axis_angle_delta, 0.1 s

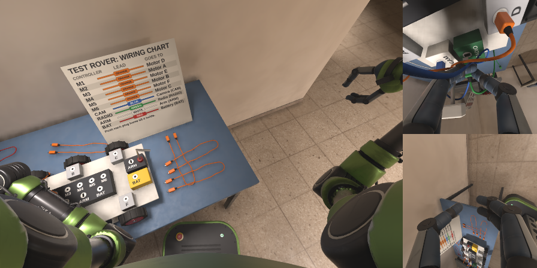R 529 -503 1167, 39 23 -89, -80 -40 -45, 24, tips 0 -22 145, 12 20 147, -12 20 146. L 173 652 961, -15 58 -80, -99 -1 17, 0, tips 0 11 144, 12 3 142, -12 -15 147. Base. Head -1 60. Camera 99 -2 1647, 50 -1 -87, -3 -100 0

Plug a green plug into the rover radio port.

right position: 0.0 0.0 0.0; gripper: 2.4; thumb: 0.0 0.0 0.0; index: 0.0 0.0 0.0; middle: 0.0 0.0 0.0
left position: 0.0 0.0 -0.2; rotation: 0.98 -0.17 0.14 0.2; gripper: 0.0; thumb: 0.0 -1.5 -0.7; index: 0.0 0.3 -0.2; middle: 0.0 1.7 -0.7
base: 0.0 0.0 0.0
